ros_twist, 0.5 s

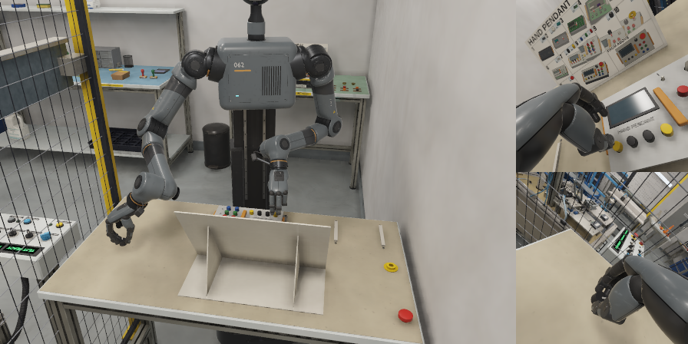R 481 -469 72, 0 0 -100, -16 -99 0, 15, tips 17 31 123, 25 62 124, 6 61 124, -14 43 56. L 355 39 87, 0 0 -100, -100 6 0, 32, tips 17 -22 124, 26 -71 125, 6 -71 125, -13 -41 67. Camera 1590 -121 863, -89 7 -45, 8 100 0

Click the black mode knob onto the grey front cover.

right_twist: {linear: {x: -0.057, y: 0.082, z: 0.018}, angular: {x: 0.00, y: 0.01, z: 0.65}}
right_gripper: {position: 0.000}
right_thumb: {thumb_x: 0.000, thumb_y: 0.000, thumb_z: 0.000}
right_index: {index_x: 0.000, index_y: 0.000, index_z: 0.000}
right_middle: {middle_x: 0.000, middle_y: 0.000, middle_z: 0.000}
right_ring: {ring_x: 0.000, ring_y: 0.000, ring_z: 0.000}
left_twist: {linear: {x: 0.105, y: 0.158, z: -0.001}, angular: {x: -0.01, y: -0.01, z: 0.16}}
left_gripper: {position: 0.037}
left_thumb: {thumb_x: 0.000, thumb_y: 0.005, thumb_z: -0.001}
left_index: {index_x: 0.000, index_y: -0.004, index_z: 0.000}
left_middle: {middle_x: 0.000, middle_y: -0.005, middle_z: 0.000}
left_ring: {ring_x: 0.000, ring_y: 0.000, ring_z: 0.000}
